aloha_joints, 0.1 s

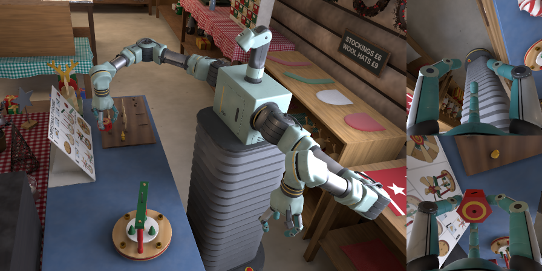R joints 97 53 -104 88 -115 98 60, 532 -353 183, 0 -1 -100, -56 83 -1, 52, tips 0 -34 146, 30 17 146, -30 17 146. L joints 111 104 -80 127 -141 155 -46, 224 503 306, 1 -2 -100, 99 -11 1, 55, tips 0 36 147, 31 -18 147, -30 -18 147. Torso joints 457. Base. Camera 772 924 1066, -42 -69 -59, -89 45 10
[1.931, 1.815, -1.401, 2.219, -2.463, 2.709, -0.808, 0.39, 0.000, 0.036, 0.147, 0.031, -0.018, 0.147, -0.030, -0.018, 0.147, 1.701, 0.928, -1.822, 1.537, -2.009, 1.707, 1.052, 0.37, 0.000, -0.034, 0.146, 0.030, 0.017, 0.146, -0.030, 0.017, 0.146, 0.457, 0.000, 0.000, 0.000]

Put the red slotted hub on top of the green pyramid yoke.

[1.935, 1.804, -1.393, 2.237, -2.463, 2.724, -0.791, 0.38, 0.000, 0.036, 0.146, 0.030, -0.018, 0.146, -0.030, -0.017, 0.146, 1.696, 0.938, -1.822, 1.528, -2.003, 1.700, 1.037, 0.26, 0.000, -0.017, 0.141, 0.010, 0.005, 0.138, -0.009, 0.005, 0.138, 0.457, 0.002, 0.024, 0.026]
